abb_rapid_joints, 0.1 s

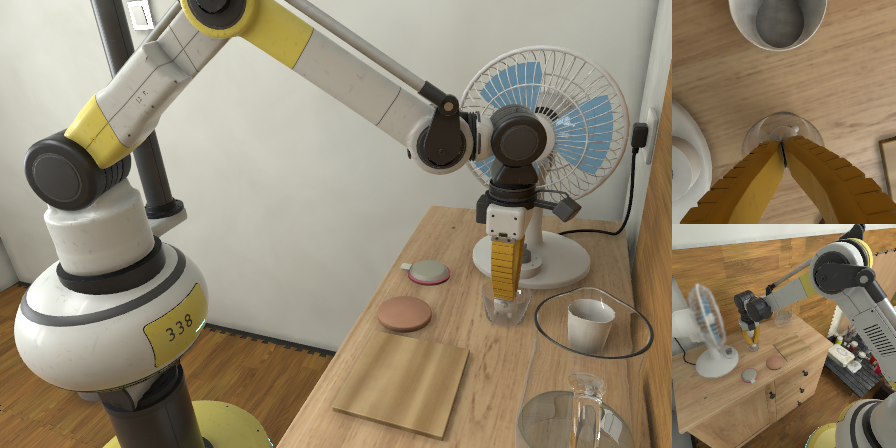R joints -15 53 127 0 90 20, 680 176 46, 0 0 -100, -9 -100 0, 0. Torso joints 11. Camera 751 -536 522, -41 80 -44, 91 41 -9
MoveAbsJ [-15.0,52.7,127.3,0.2,89.9,20.0], vmax, fine, tool0;
g_MoveTo 0.0;
Set_torso [11.0];

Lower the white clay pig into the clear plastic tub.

MoveAbsJ [-15.1,53.4,127.9,0.2,89.9,20.1], vmax, fine, tool0;
